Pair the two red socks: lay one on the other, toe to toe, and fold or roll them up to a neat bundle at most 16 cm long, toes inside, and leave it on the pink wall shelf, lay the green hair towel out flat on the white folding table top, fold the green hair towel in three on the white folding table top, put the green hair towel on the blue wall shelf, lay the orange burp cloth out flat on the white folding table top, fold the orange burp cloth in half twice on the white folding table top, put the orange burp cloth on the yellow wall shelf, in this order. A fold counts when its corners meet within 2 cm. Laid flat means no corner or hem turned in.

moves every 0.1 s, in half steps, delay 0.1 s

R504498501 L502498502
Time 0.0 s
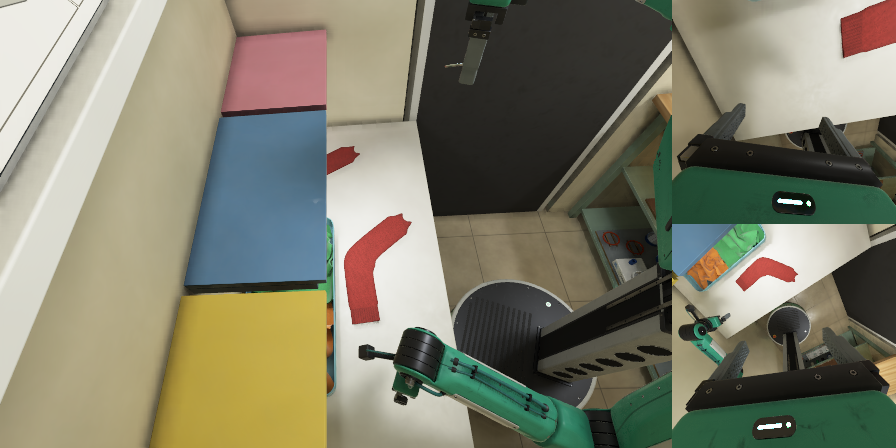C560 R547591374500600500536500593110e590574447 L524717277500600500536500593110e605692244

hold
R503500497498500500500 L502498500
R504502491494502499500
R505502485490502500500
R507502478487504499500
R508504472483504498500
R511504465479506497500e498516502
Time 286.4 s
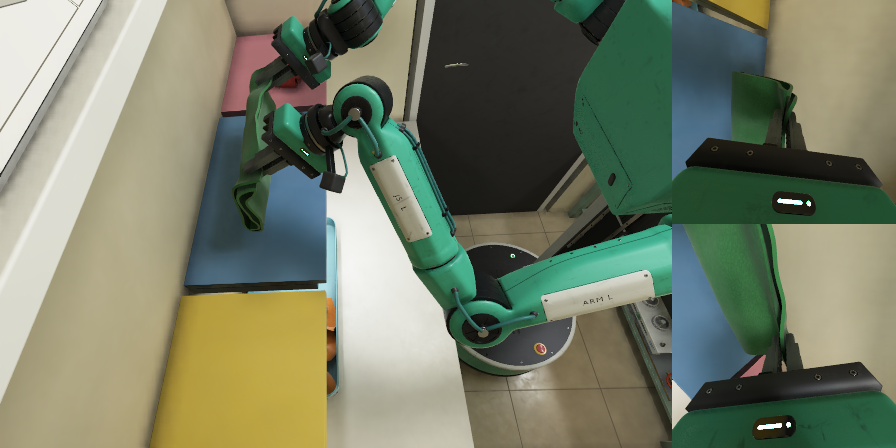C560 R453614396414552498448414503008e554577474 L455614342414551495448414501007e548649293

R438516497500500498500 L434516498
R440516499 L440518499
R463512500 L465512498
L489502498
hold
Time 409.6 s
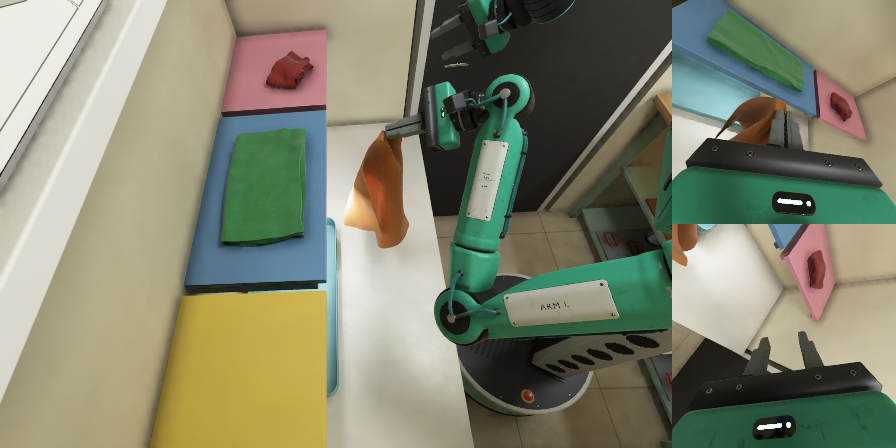C560 R547624432434565539445424533042e635557481 L516633378413546519498458591002e550664295

hold
hold
hold
hold
hold
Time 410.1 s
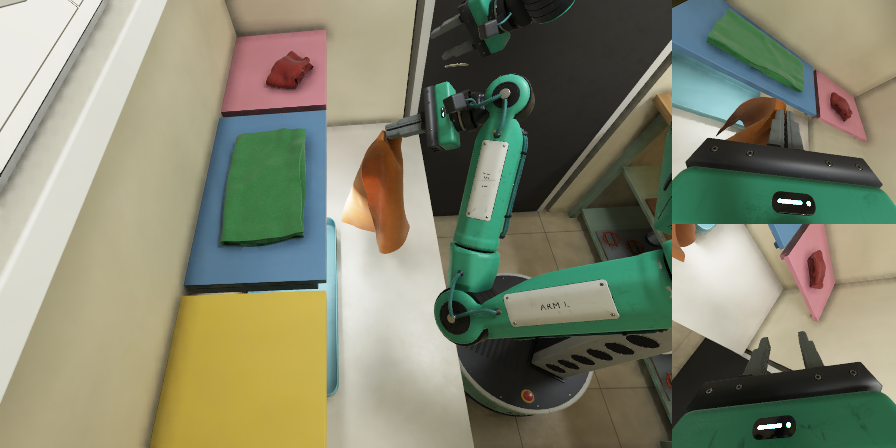C560 R547624432434565539445424533042e635557481 L516633378413546519498458591002e550664295

hold
hold
hold
hold
hold
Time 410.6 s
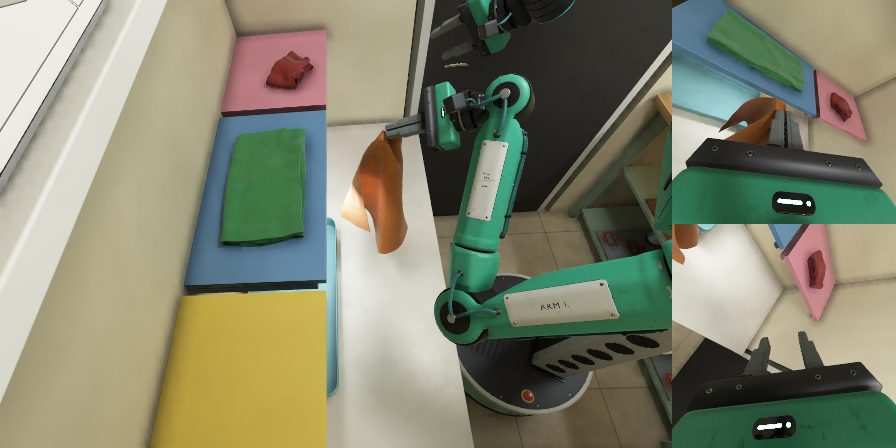C560 R547624432434565539445424533042e635557481 L516633378413546519498458591002e550664295

hold
hold
hold
hold
hold
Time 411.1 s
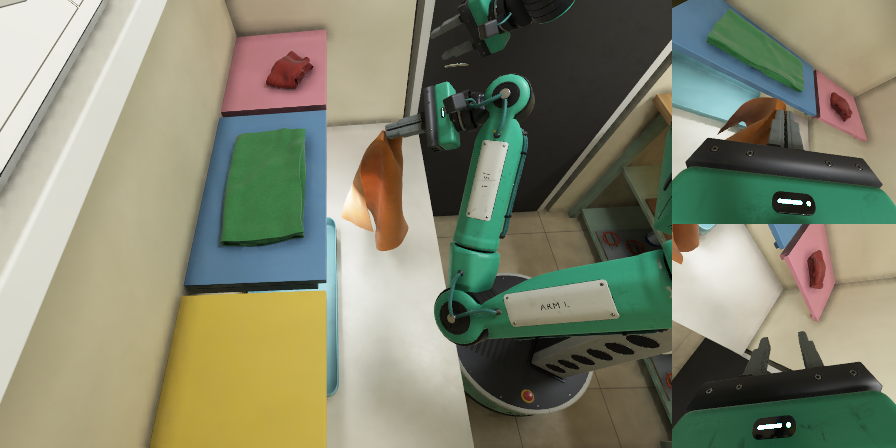C560 R547624432434565539445424533042e635557481 L516633378413546519498458591002e550664295

hold
hold
hold
hold
hold
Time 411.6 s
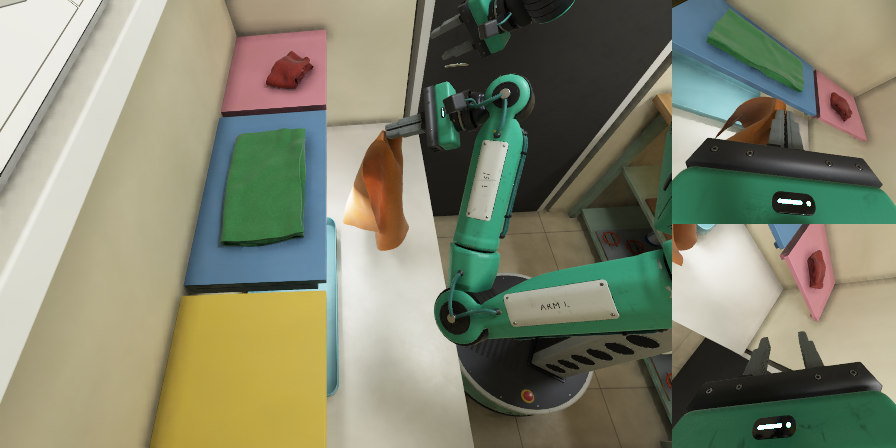C560 R547624432434565539445424533042e635557481 L516633378413546519498458591002e550664295

hold
hold
hold
hold
hold
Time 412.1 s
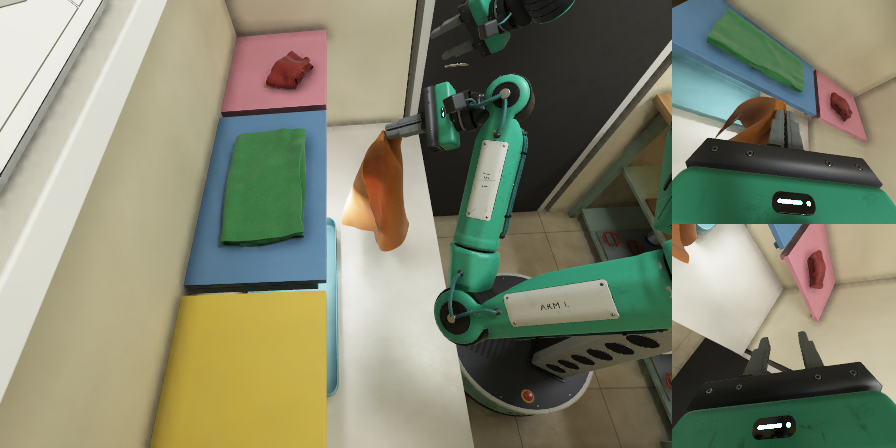C560 R547624432434565539445424533042e635557481 L516633378413546519498458591002e550664295

hold
hold
hold
hold
hold
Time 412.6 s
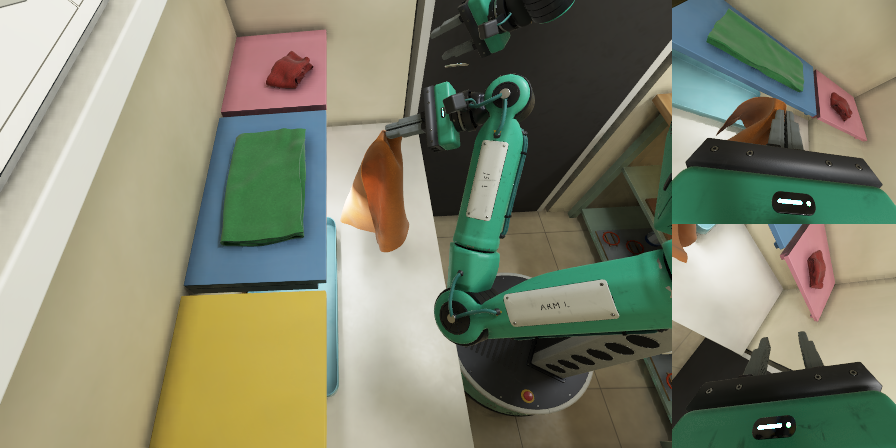C560 R547624432434565539445424533042e635557481 L516633378413546519498458591002e550664295

hold
hold
hold
hold
hold
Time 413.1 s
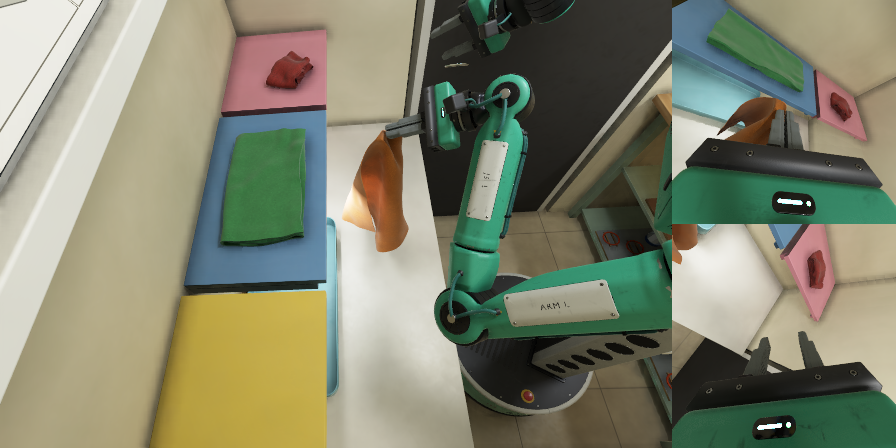C560 R547624432434565539445424533042e635557481 L516633378413546519498458591002e550664295

hold
hold
hold
R512522508490496500500 L507498503500512500500
R520546518477492499500 L512498508500524500500
R526558525471490500500 L517498513500530500500
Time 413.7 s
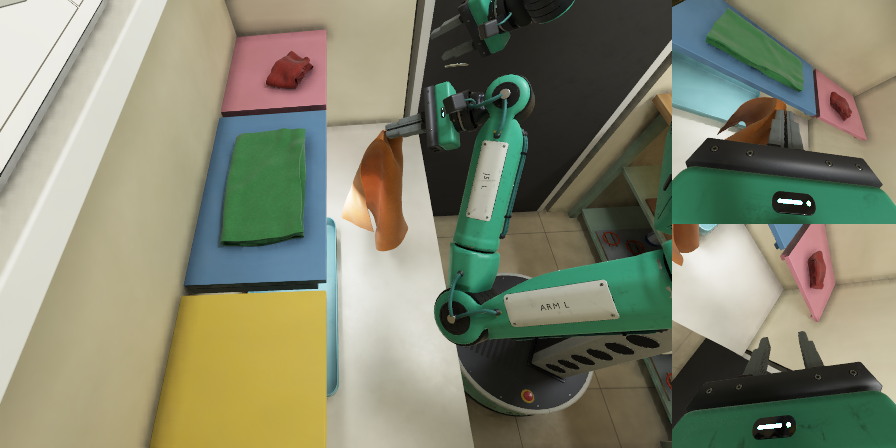C560 R548626432434565537444424534042e637558482 L516633378414546521500458591002e550664294

R523556521471490500500 L518496515500530502500
R522556516471490500500e562546529 L515498511500530502500
R517556511471490500500 L512498508502530500500
R516556507473490498500 L512500508502530500500
R516556507473490498500 L514498509500530500500e488490464
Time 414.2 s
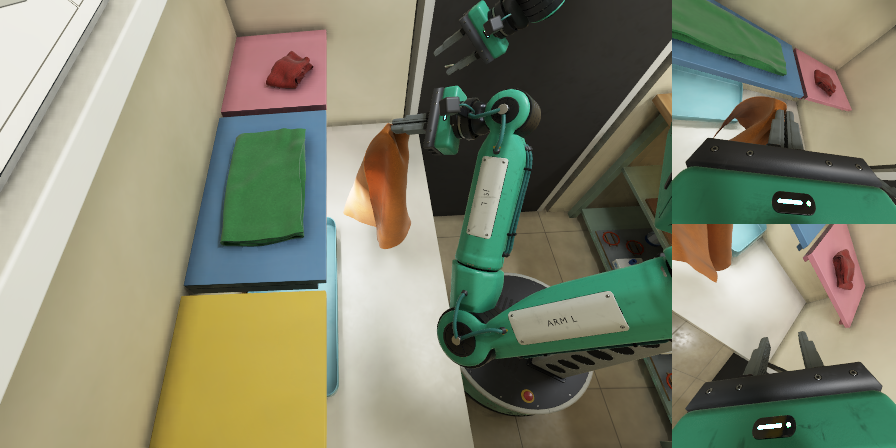C560 R553641438432572513440435547042e654571491 L520633382422545543524458588002e549663285

R515556505471490500500 L515498511500530500500
R515556503471490500500 L515496511500530500500
R513556501471490500500 L515498511500530500500
R508556500471490500500 L515498511500530500500
R505558497471490498500e498512500 L512498510502530500500
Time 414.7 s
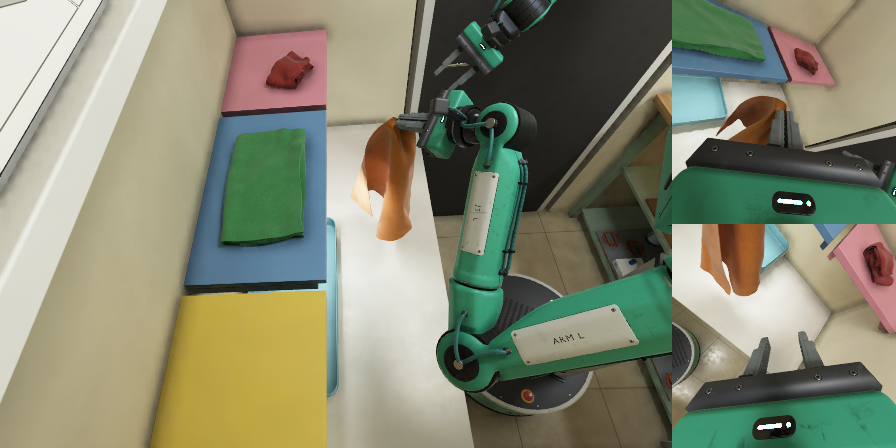C560 R556656440433573489435449556042e664581494 L523633385436546562546459578002e547661276

R505558495473490498500e490508500 L512498510502530500500
R503554493473490500500e485512499 L512500510500530500500
R504552491473490500500e470498496 L512500508500528500500
R502544491478492501500e477518497 L512498508500524500500
R498534490482494500500e502554502 L510496506502520500500
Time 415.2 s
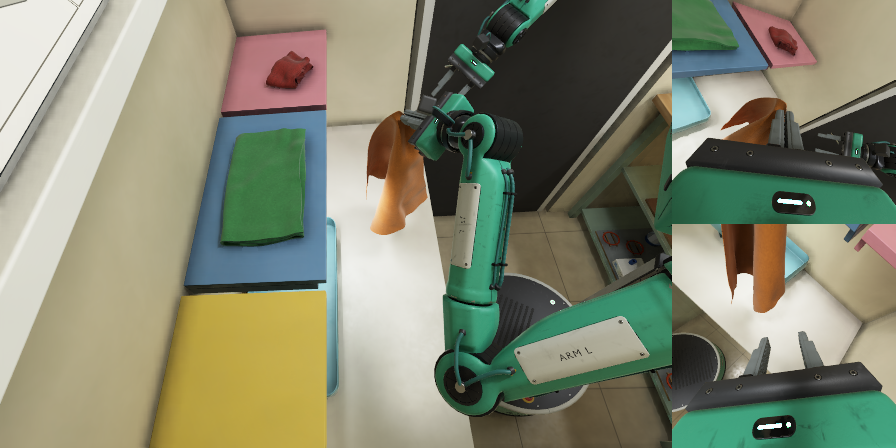C560 R557672439436568465429465561042e663585494 L526633389455546576565458564002e544657268

R503536487484494500500 L511498506502518500500
R504536483482492500500e524596497 L509498504500514502500
R503544477475490499500 L504496501500508502500
R502554471471490500500
R501558467471490500500e509612475
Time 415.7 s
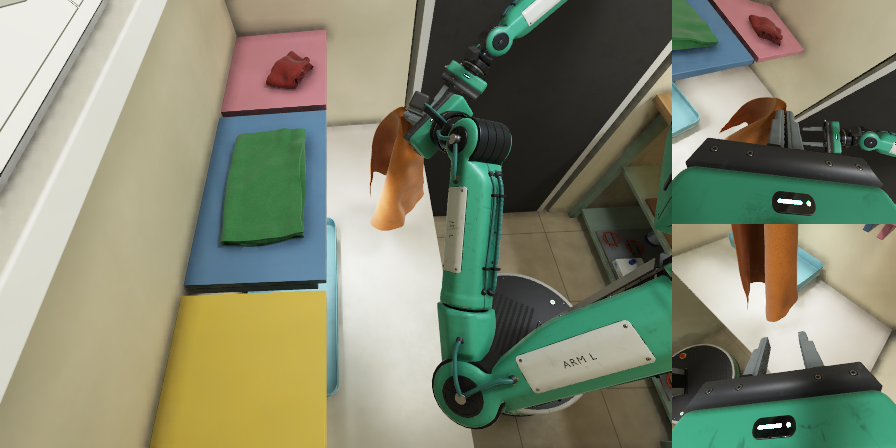C560 R557682436440561449425477561042e667604494 L528633390465545582573458554002e543654264

R498556466471490500500
R498556462471490500500
R498558455469490501500
R496556454471490500500e489606449
R498546462478492501500
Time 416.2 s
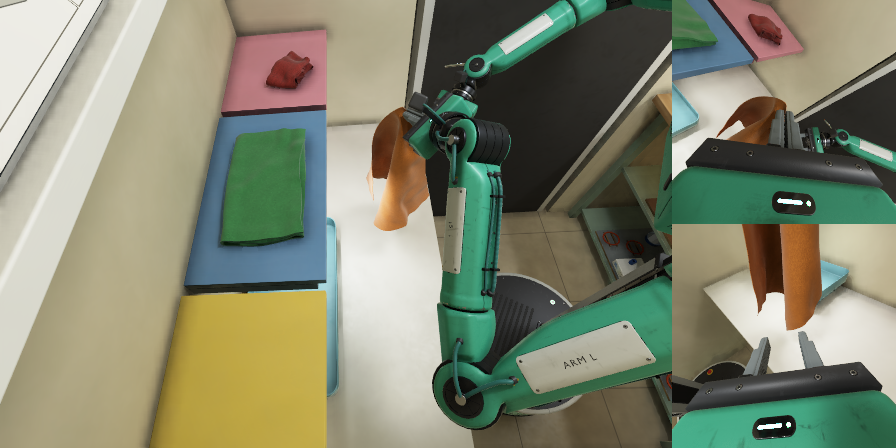C560 R556697427446545429419494558042e667631486 L528633390465545582573458554002e543654264

R500524480488496501500
R501504494
hold
hold
hold
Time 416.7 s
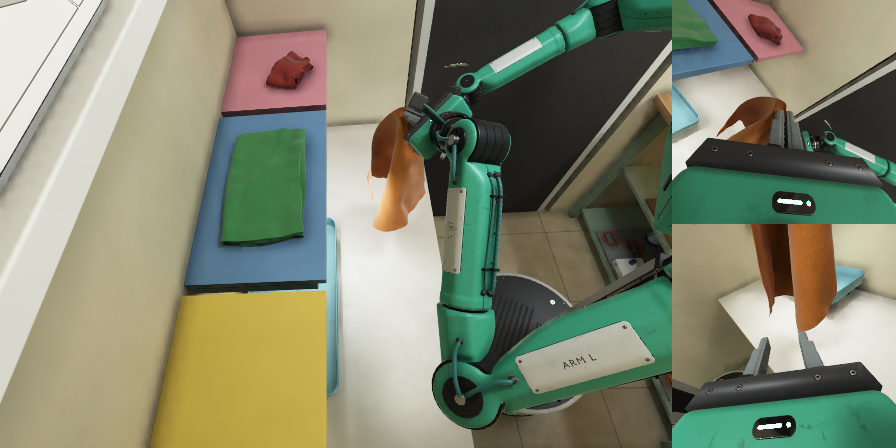C560 R556704422448537423417500555042e667642480 L528633390465545582573458554002e543654265

hold
L502500498
hold
hold
hold
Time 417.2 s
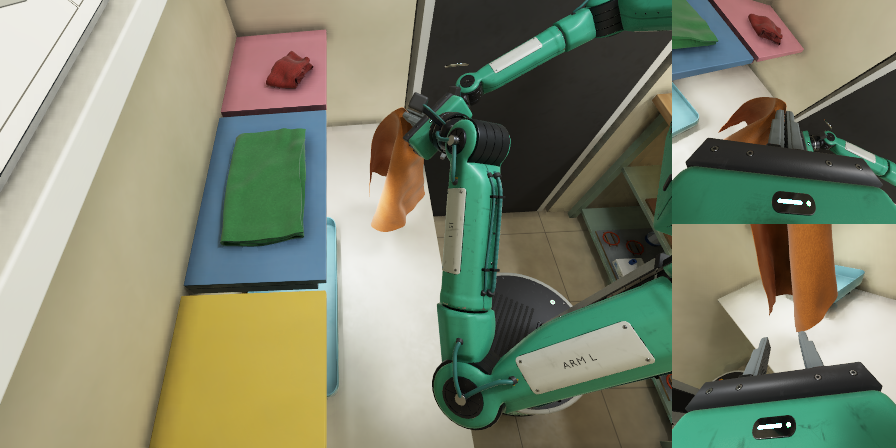C560 R556704422448537423417500556042e667642480 L528633390465545582573458554002e543654264

hold
hold
hold
hold
hold
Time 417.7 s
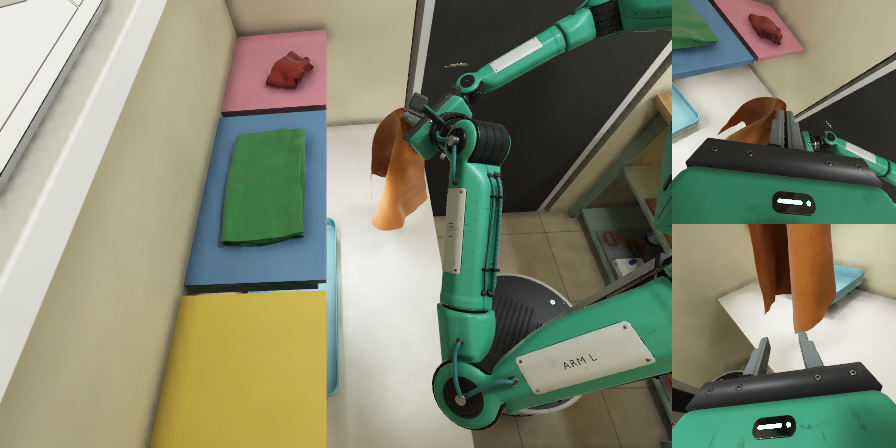C560 R556704422448537423417500556042e667642480 L528633390465545582573458554002e543654264

hold
hold
hold
hold
hold
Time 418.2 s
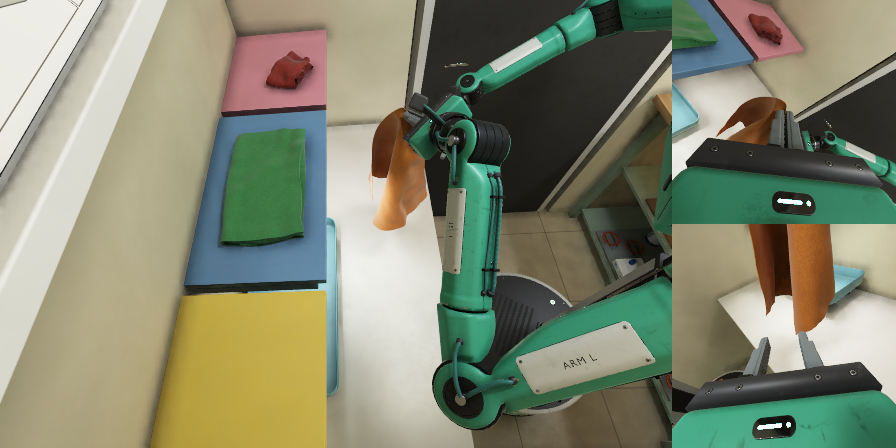C560 R556704422448537423417500556042e667642480 L528633390465545582573458554002e543654264

hold
hold
hold
hold
hold
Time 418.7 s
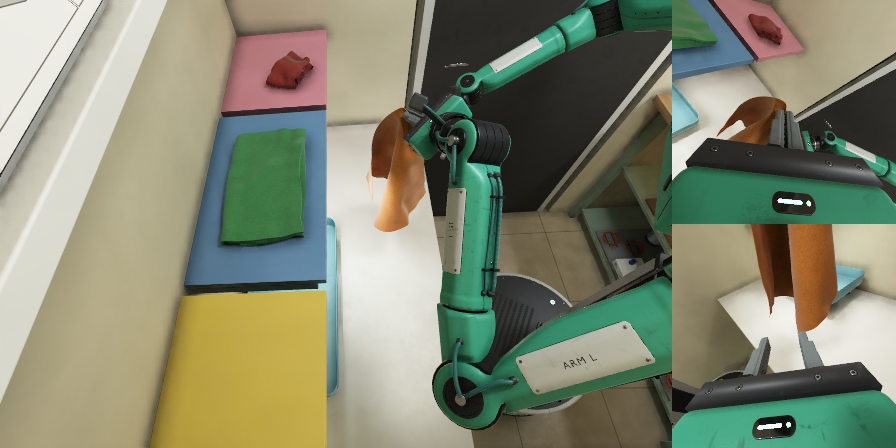C560 R556704422448537423417500556042e667642480 L528633390465545582573458554002e543654264

hold
hold
hold
hold
hold
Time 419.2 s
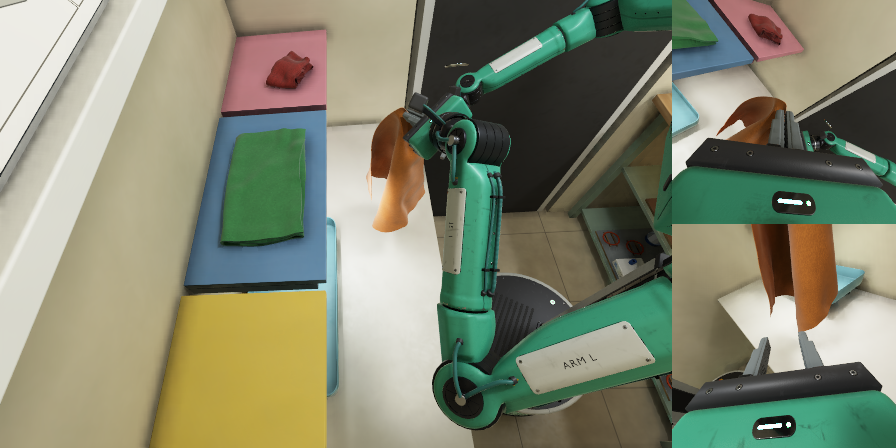C560 R556704422448537423417500556042e667642480 L528633390465545582573458554002e543654264

hold
hold
hold
hold
hold
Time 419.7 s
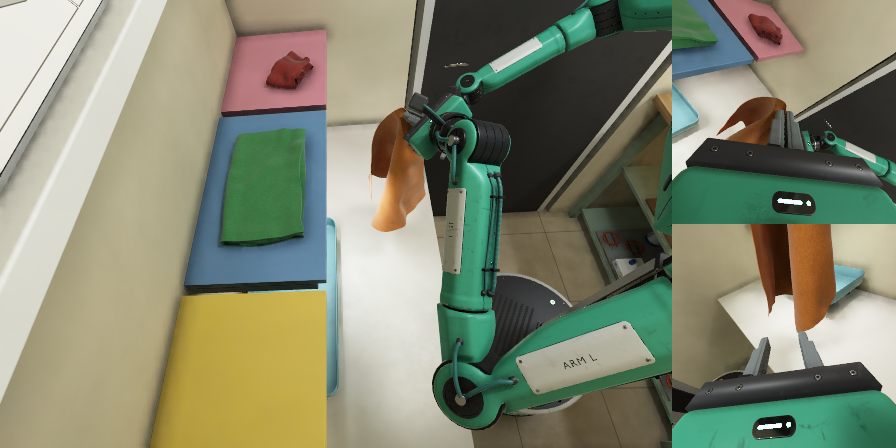C560 R556704422448537423417500556042e667642480 L528633390465545582573458554002e543654264

hold
hold
hold
hold
hold
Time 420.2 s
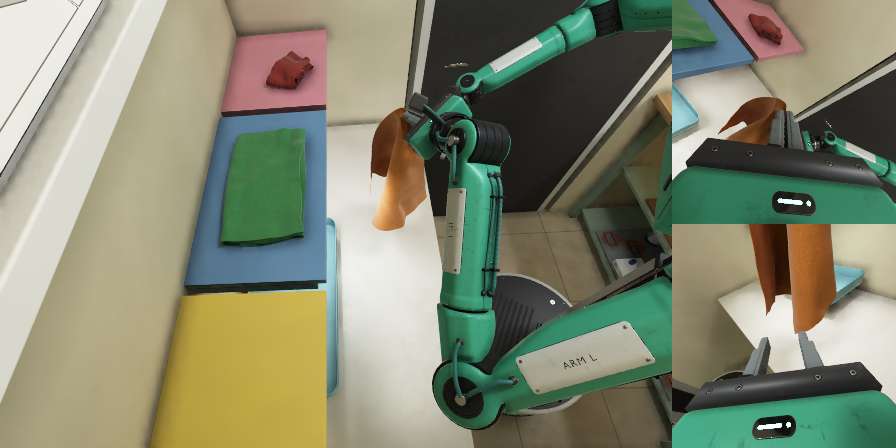C560 R556704422448537423417500556042e667642480 L528633390465545582573458554002e543654264

R500506471491504498503e505532478
R498512447483508496497
R500516434478510495500e508562455
R497512441479510497494
R498514443479510497500e506554456
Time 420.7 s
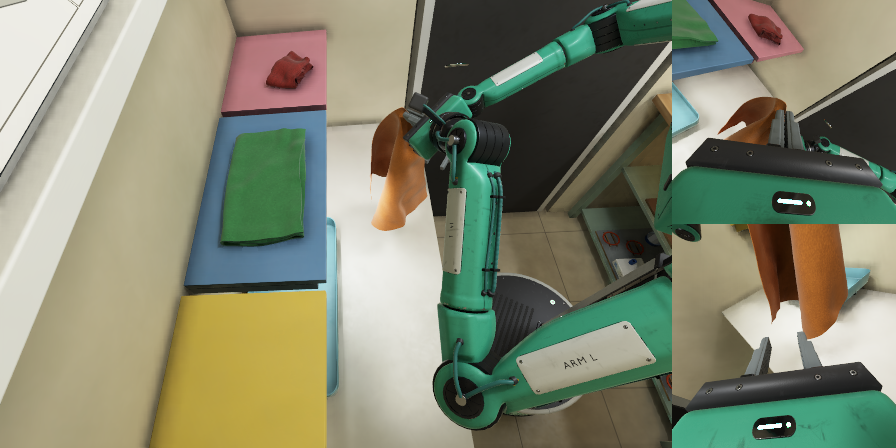C560 R555706413445530422420509559038e668650475 L528633390465545582573458554002e543654264

R495512448479510497500e506554454 L502498498
R493510452478510495500e507554447
R492508455481510496500
R490508457487506499500
R487508460496502499497
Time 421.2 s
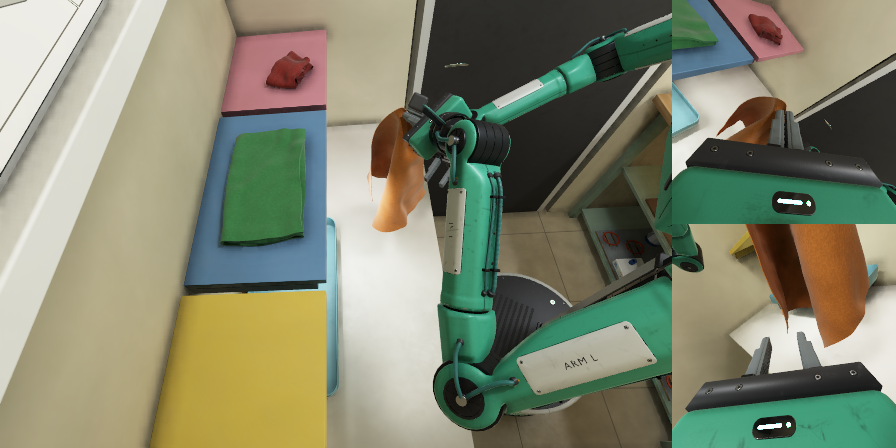C560 R553709400440518422426523563038e671663463 L528633390465545582573458554002e543654264

R480506464
R477506468
R473504471
R474502475
R484500483
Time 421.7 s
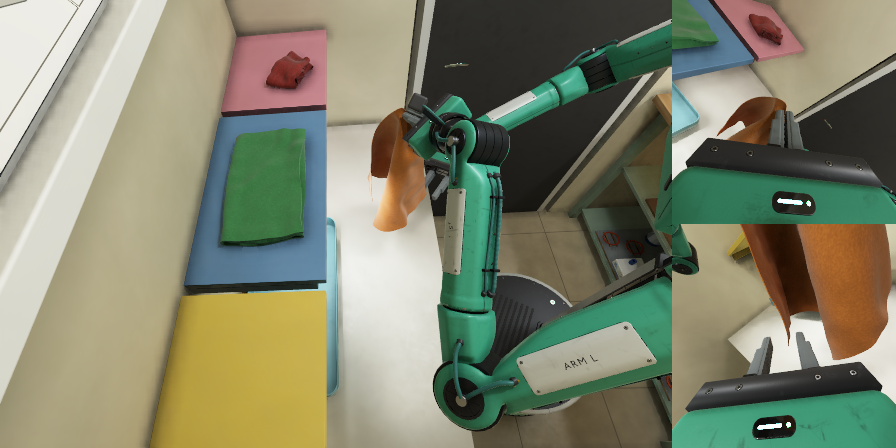C560 R547711392440517422426524563035e666667457 L528633390465545582573458554002e543654264

hold
hold
L504498499
hold
R502498498
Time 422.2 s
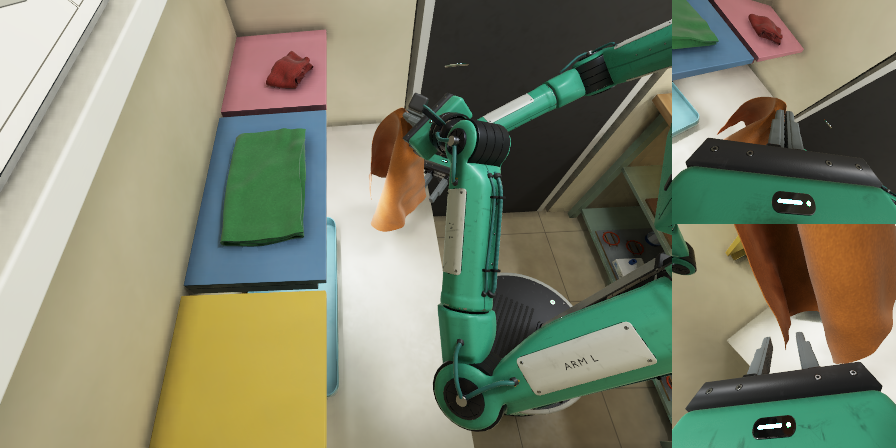C560 R546712390440518422426524563035e663668456 L528633390465545582573458554002e543654264

hold
hold
hold
hold
hold
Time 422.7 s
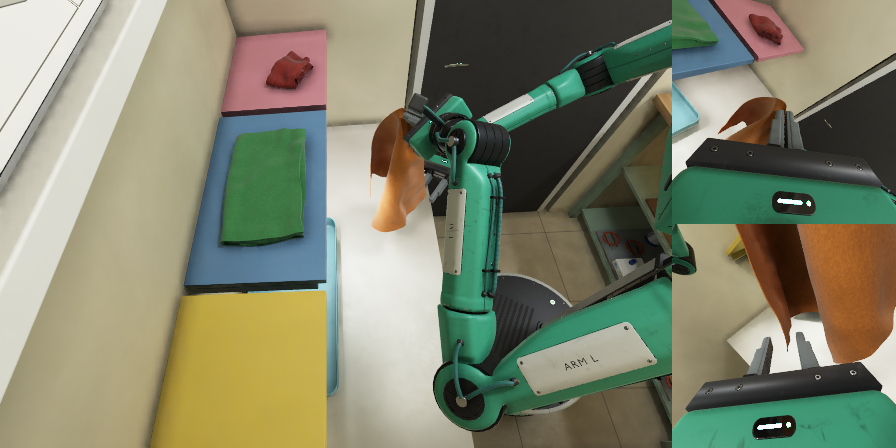C560 R546712390440518422426524563035e663668456 L528633390465545582573458554002e543654264

hold
hold
hold
hold
hold
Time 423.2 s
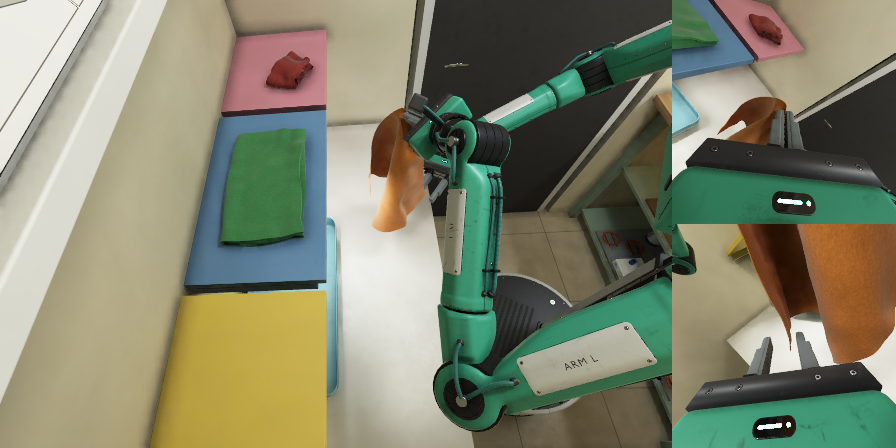C560 R546712390440518422426524563035e663668456 L528633390465545582573458554002e543654264

hold
hold
hold
hold
hold
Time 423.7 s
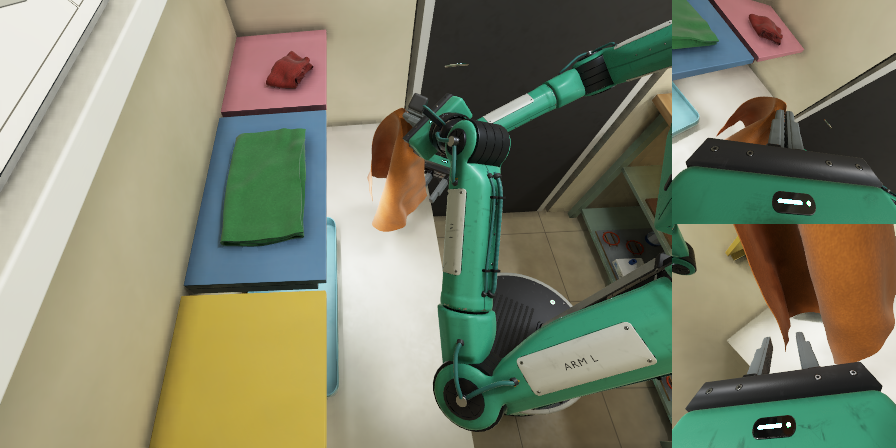C560 R546712390440518422426524563035e663668456 L528633390465545582573458554002e543654264

hold
R502498500500500500488
hold
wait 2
R502498500500500500488
hold
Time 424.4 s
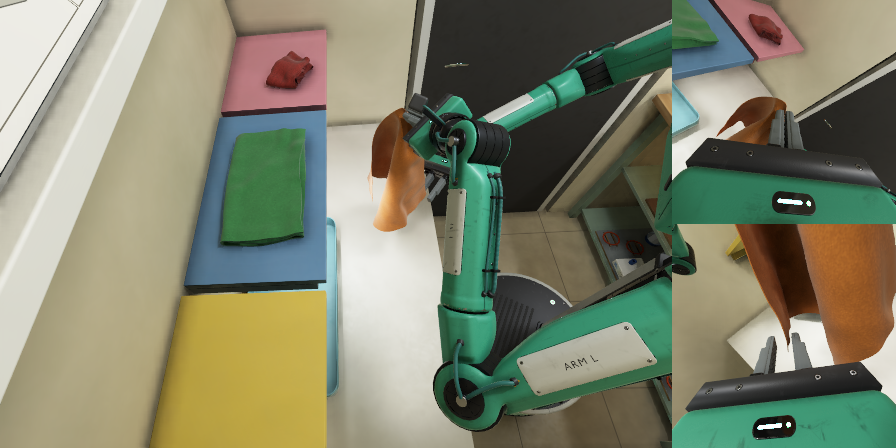C560 R546712390440518422426524563023e663668456 L528633390465545582573458554002e543654264

hold
hold
R502498498500500500489
hold
hold
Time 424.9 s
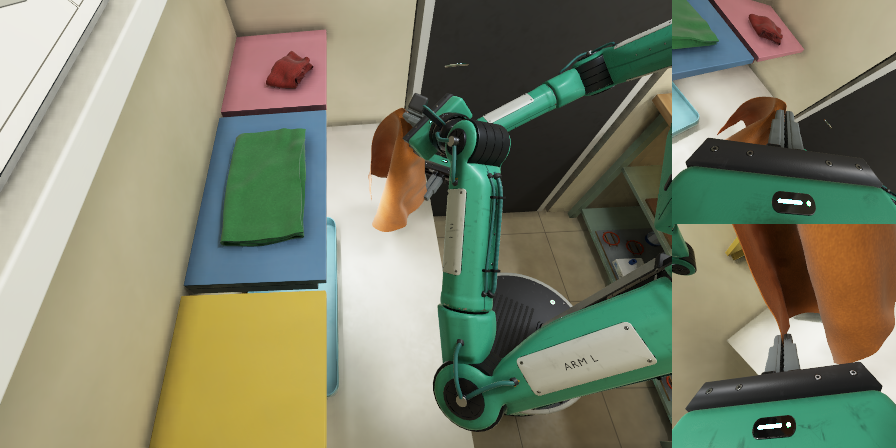C560 R546712390440518422426524563002e663668456 L528633390465545582573458554002e543654264

R502498500
hold
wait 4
R506484538513500501500 L509498494502496491500
R509470578525500503500 L514498489504490483500
R510462600534498505500 L520500489507486478500
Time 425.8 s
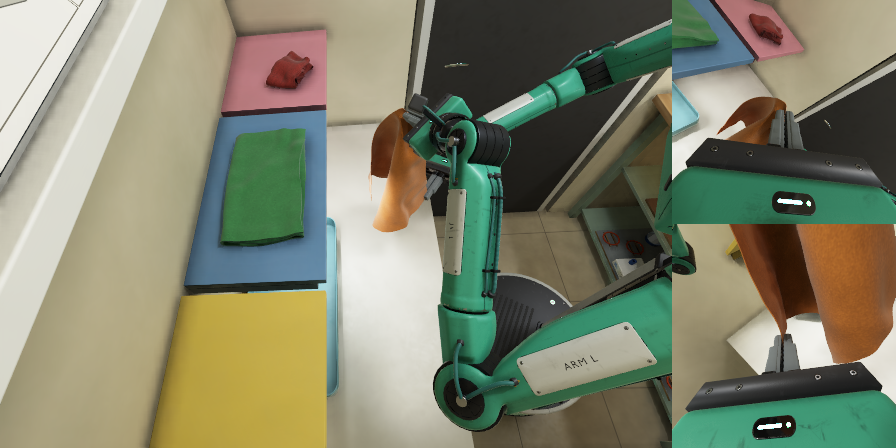C560 R546711392440520423426522564002e664667458 L528633389466546582572456554002e543654264

R511464596533498503500e508428572 L523502493508486480500
R510462592531500503500 L521502493508484480500
R513462587531500503500e512426561 L521504491507484478500
R514462583533498503500 L523504493507486478500
R516460580533498503500 L523504495505486478500
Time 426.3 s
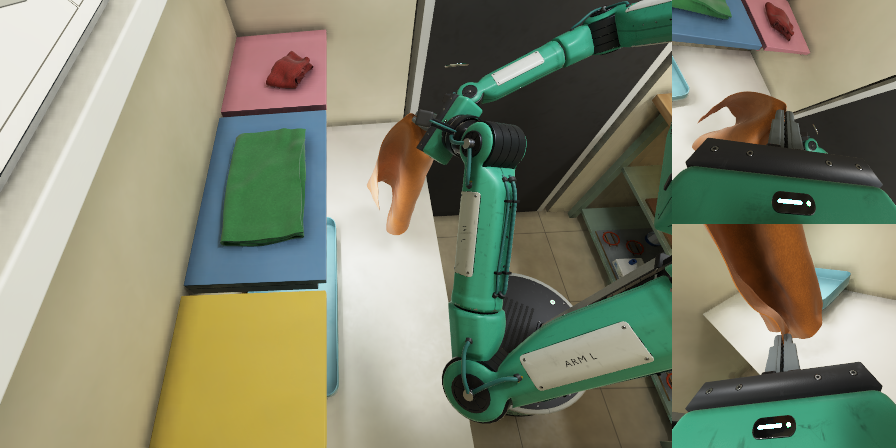C560 R548702417439539431425501567002e667648476 L533634388464547580554440559002e548661267

R517460576531500503500 L524504497506486480500
R517460574531500503500 L526506496508486480500e520522518
R518460570533500503500 L526508498507484478500
R521458565535498502500e517430531 L527512500507484478500
R524456562535498502500 L529516502507484478500
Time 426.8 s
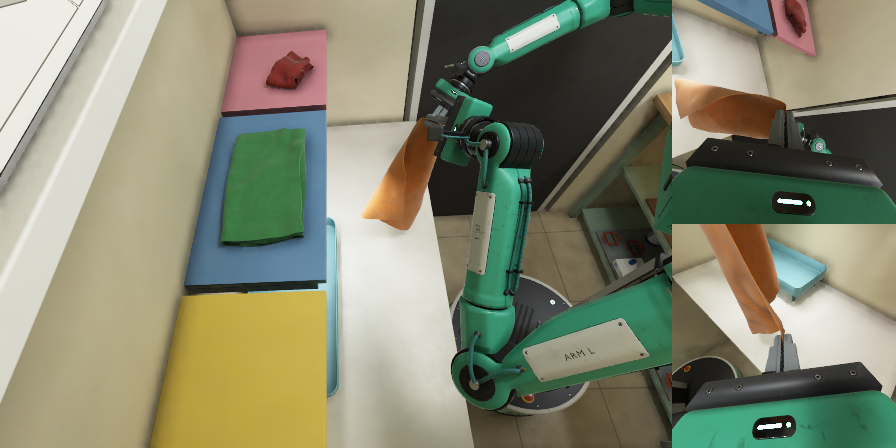C560 R552692438438556445425479563002e673631487 L539636387463549579534428561002e554667272

R528454561533500503500 L529520502507484478500
R530454559533500503500 L531524503507484476500
R531454557535498502500 L532526507507486478500
R530456553535498502500 L535528509507486478500
R529460549534500505500 L533530509507484478500
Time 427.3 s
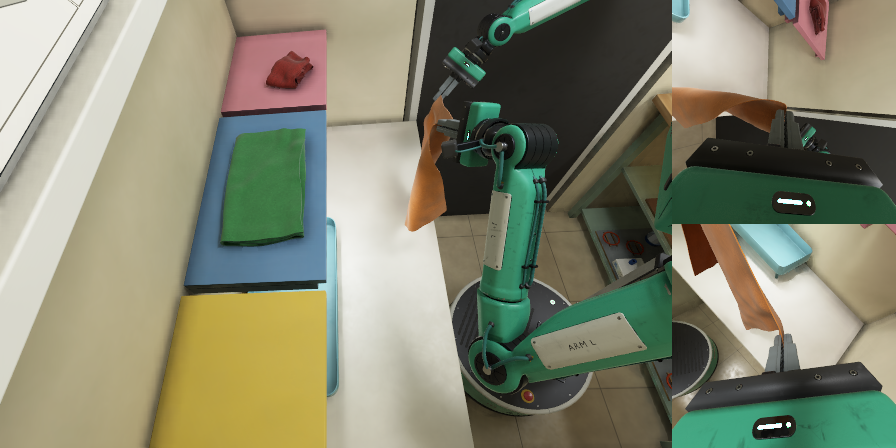C560 R559680454437568464426459553002e681615492 L546641389462552577510420559002e565675278

R529466547534500505500 L535532509507484478500
R528470543535500502500 L537532508507484478500
R525474539533500503500 L537532510507484478500
R524478536533500503500 L537532510507486478500
R526482535533500503500 L538536512507486478500e559520509
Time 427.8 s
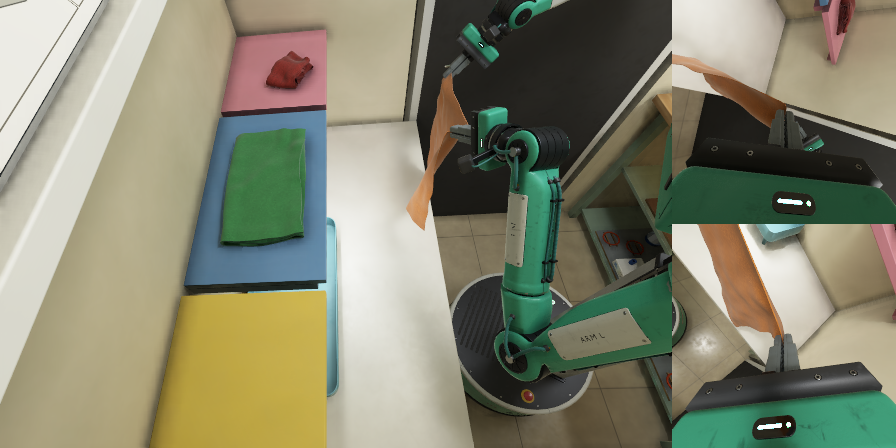C560 R566672467434574485427443537002e690607493 L555650393462554575485416553002e581683283

R526484533533500503500 L540538514507486478500
R525486529533500503500 L540540516508486480500
R525488527533500503500 L542542515508484480500
R524490525533500503500 L543544517507484478500
R523492520529498502500 L541542518508486480500e563508506
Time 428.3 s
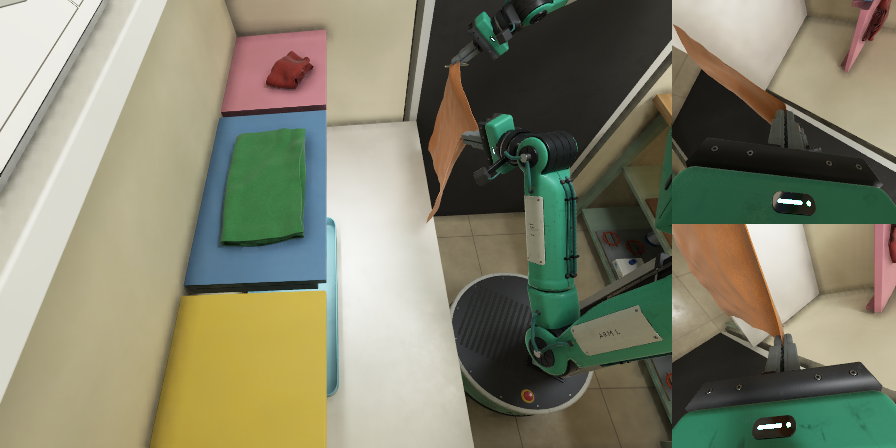C560 R572669476432573507429432519002e697604492 L565661397463556574463418544002e599688285

R515496511519500502500 L525526511505492487500
hold
R497498497502500500500 L501500496
hold
hold
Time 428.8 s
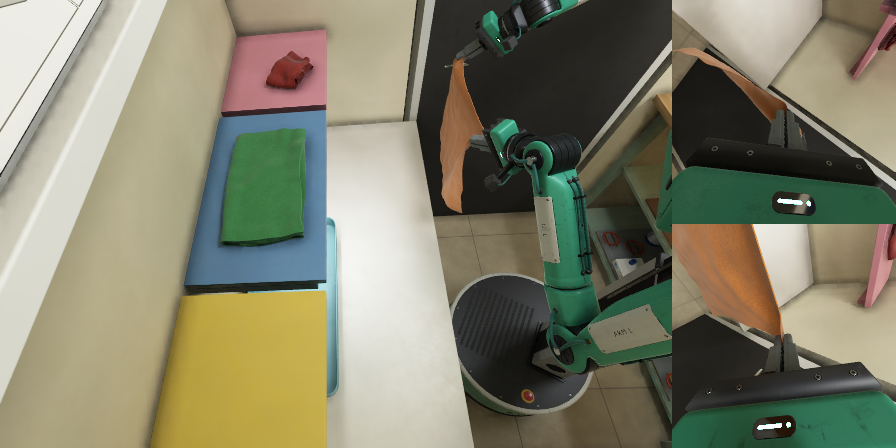C560 R575668479431571517430429509002e700604492 L570667400464558573452421538002e608689286

hold
hold
hold
hold
hold
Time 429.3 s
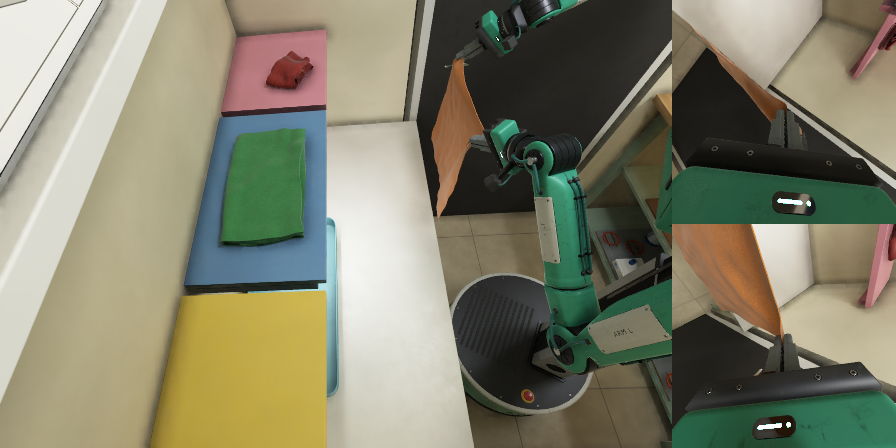C560 R575668479431571517429430509002e700604492 L571667400464558573452421538002e608689286

L501498496
hold
hold
hold
hold
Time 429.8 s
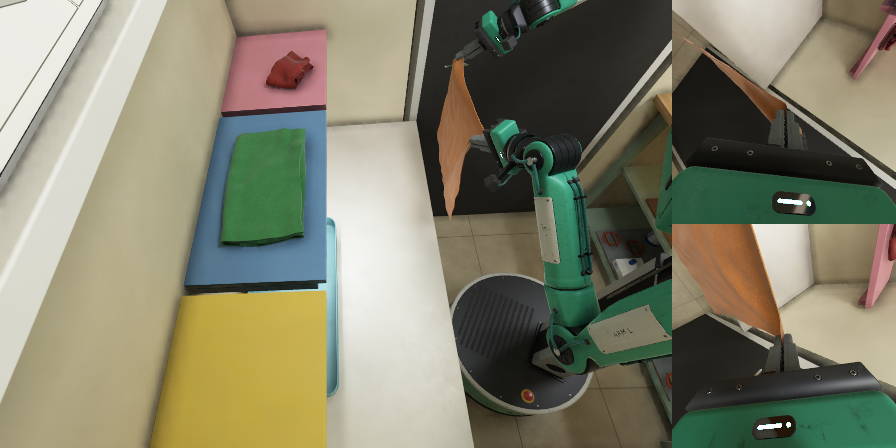C560 R575668479431571517429430509002e700604492 L571666400464558573452421538002e608689286

hold
hold
hold
hold
hold
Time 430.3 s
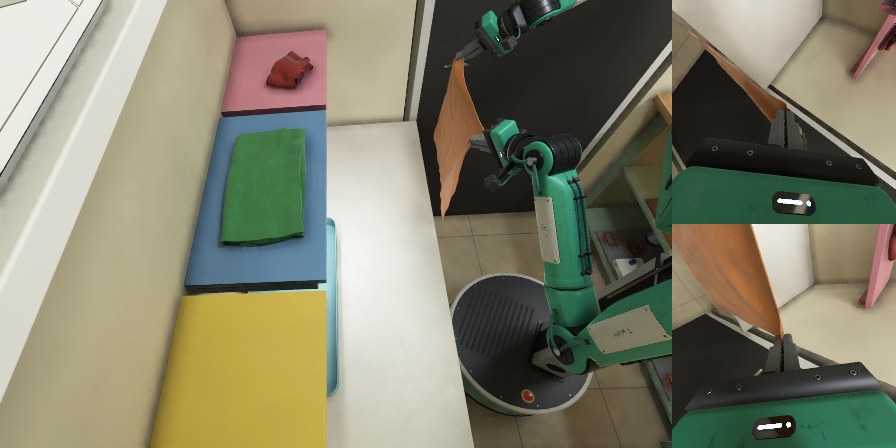C560 R575668479431571517429430509002e700604492 L571667400464558573452421538002e608689286

hold
hold
hold
hold
hold
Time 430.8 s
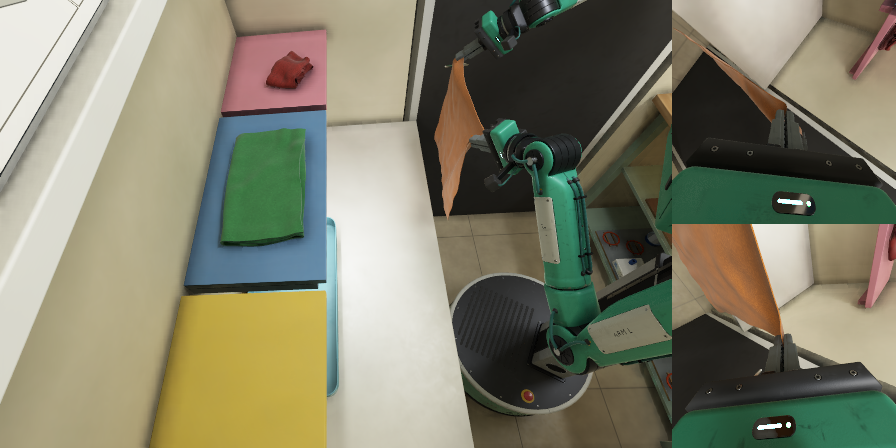C560 R575668479431571517429430509002e700604492 L571667400464558573452421538002e608689286

hold
hold
hold
hold
hold
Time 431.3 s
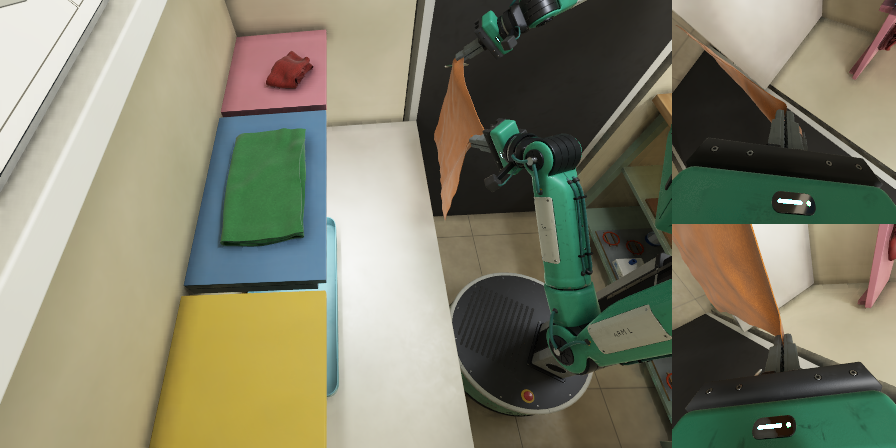C560 R575668479431571517429430509002e700604492 L571667400464558573452421538002e608689286

hold
hold
hold
hold
hold
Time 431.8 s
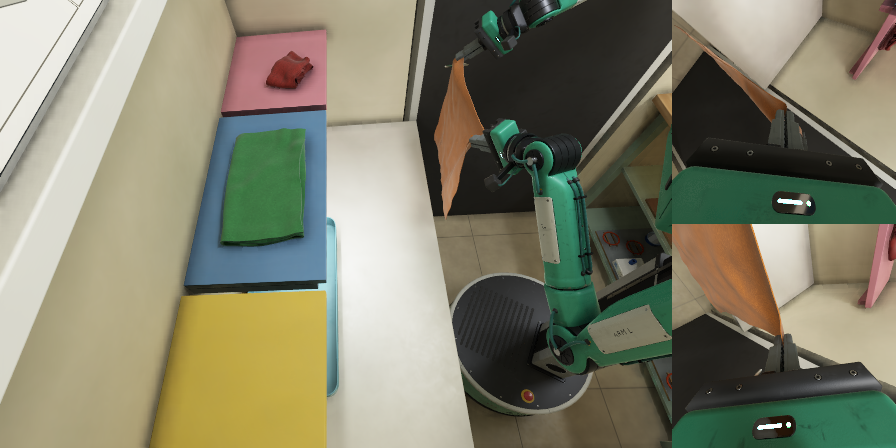C560 R575668479431571517429430509002e700604492 L571667400464558573452421538002e608689286

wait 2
R502500498 L501500496
R502508498e498504502 L501508496e499510504
R502518498e498516502 L502520498e499522504
R502528498e498532500 L502530498e499534504
R501540496e498540500 L500538498e500540502
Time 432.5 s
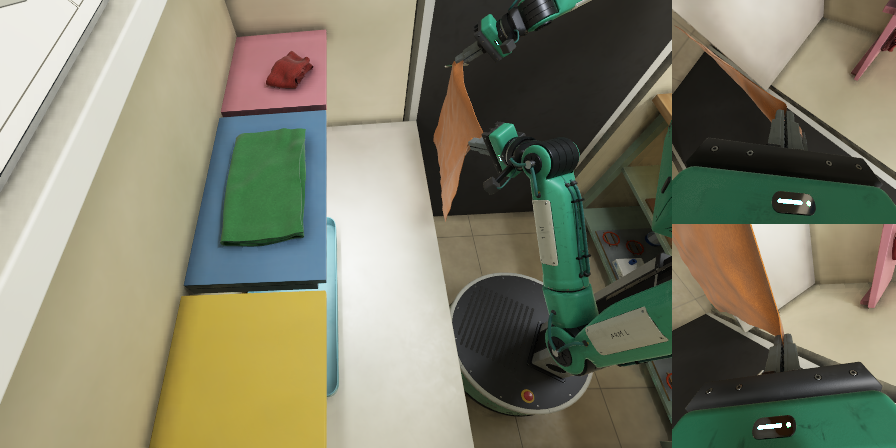C560 R575671479431571517429430509002e699605492 L571670400464558573452421538002e608691286

R501550496e496546501 L501550496e502544498
R499550496e498550500 L501552496e503546495
R500544498e498548500 L501546496e500544500
R502540498e500544500 L500540498e498544502
R502542498e500542500 L502540498e498542502
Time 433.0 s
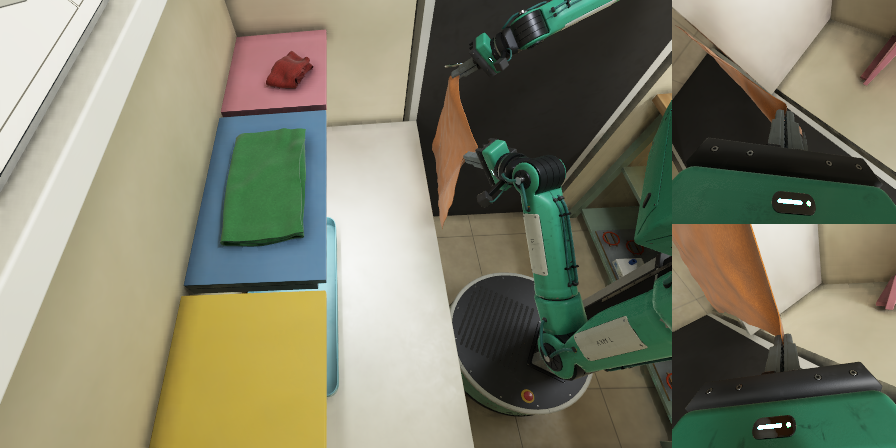C560 R575684479431571517429430509002e699617492 L571682400464558573452421538002e609702285

R501542496e498544500 L502542498e500542502
R501540496e498542500 L501540496e498542502
R501540496e500542500 L499540496e498544502
R502540498e500544500 L501542496e498544502
R500542498e500546500 L502544498e500544502
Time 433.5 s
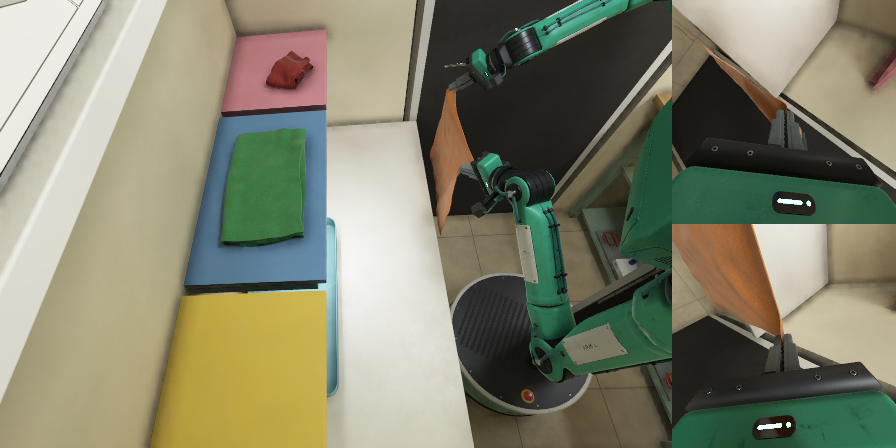C560 R575695479431571517429430508002e699628492 L571693400464558573452421538002e608713285

R502538498e500544500 L502538498e499542504
R502538498e500542500 L502538498e499542504
R502540498e500542500 L501540496e498542502
R500540498e498542500 L501540496e498544502
R499540496e498544500 L500540498e498544502
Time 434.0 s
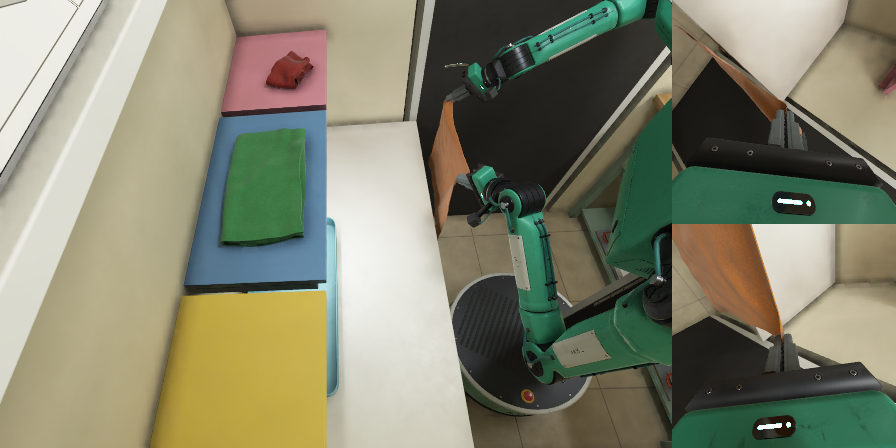C560 R575706479431571517429430509002e699639492 L571705400464558573452421538002e609725285

R501540496e500544500 L500540498e499544504
R502540498e500544500 L502542498e498544502
R502534498e502542500 L501536496e497544505
R500524498e502536500 L501526496e496540509
R500514498 L502514498
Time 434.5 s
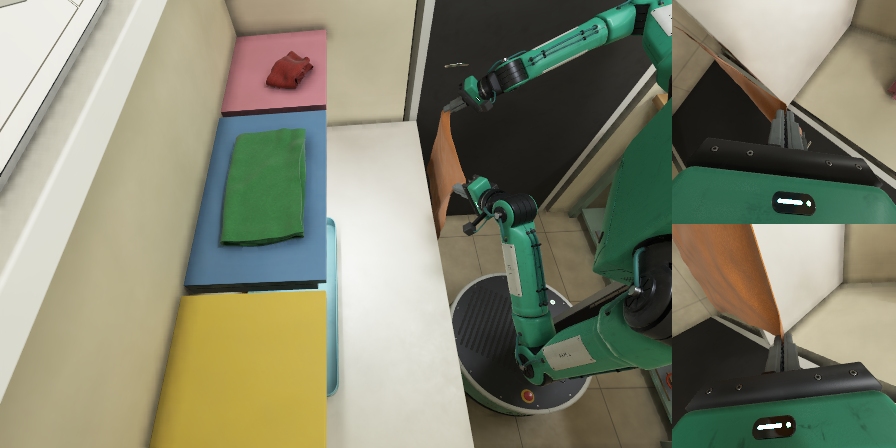C560 R575717479431571517429430509002e699650492 L571715400464557573452421538002e608736285

hold
hold
hold
hold
hold
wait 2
